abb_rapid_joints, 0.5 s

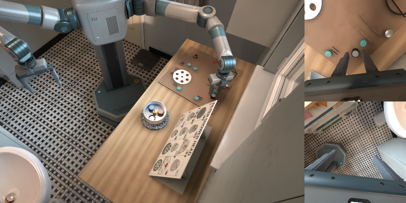R joints -16 125 19 122 -60 73 -142, 447 -403 251, 0 0 -100, 0 -100 0, 128. L joints 93 53 -102 68 -85 82 7, 685 513 58, -1 0 -100, 12 99 0, 44. Torso joints 680. Base. Camera 1245 -96 1088, -52 18 -84, 35 94 -1
T_ROB_R: MoveAbsJ [-15.5,125.0,19.1,121.9,-60.5,73.1,-141.8], vmax, fine, tool0;
T_ROB_R: g_MoveTo 128.0;
T_ROB_L: MoveAbsJ [93.0,53.4,-101.9,68.2,-84.5,82.0,7.3], vmax, fine, tool0;
T_ROB_L: g_MoveTo 44.5;
Set_torso [680.2];
Set_base [0.0,0.0,0.0];

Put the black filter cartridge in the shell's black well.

T_ROB_L: MoveAbsJ [92.6,53.3,-101.8,67.9,-84.7,81.4,6.3], vmax, fine, tool0;
